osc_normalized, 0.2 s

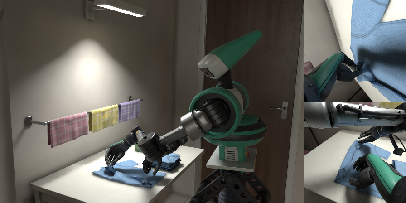R 351 82 875, 6 52 -85, 100 -9 1, 32, tips 15 23 124, 21 70 125, 4 70 125, -12 71 122, -28 73 109. L 571 87 868, 8 82 -57, -87 33 36, 0, tips 14 -40 125, 22 -50 126, 8 -51 126, -12 -47 122, -27 -49 109. Base. Camera -149 1234 1414, 39 -91 -15, -92 -40 1

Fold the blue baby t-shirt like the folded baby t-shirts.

[-0.028, -0.065, 0.094, -0.155, 0.014, -0.003, 0.34, 0.000, 0.000, 0.000, 0.000, 0.000, 0.000, 0.000, 0.000, 0.000, 0.000, 0.000, 0.000, 0.000, 0.000, 0.000, 0.000, 0.000, 0.000, 0.000, 0.000, 0.000, 1.00, 0.000, 0.000, 0.000, 0.000, 0.000, 0.000, 0.000, 0.000, 0.000, 0.000, 0.000, 0.000, 0.000, 0.000, 0.000, 0.000, 0.000, 0.000]
